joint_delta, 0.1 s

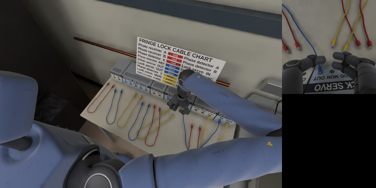R joints 107 55 -117 122 -74 0 75, 628 -325 76, 2 -1 -100, 17 99 0, 16, tips 0 -20 159, 15 19 160, -15 19 160. Torso joints 746. Base. Camera 135 -369 1001, 45 31 -84, 47 -88 -7

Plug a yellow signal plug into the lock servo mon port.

R492499509515499500588500t500500500i500500500m500500500 B500500500
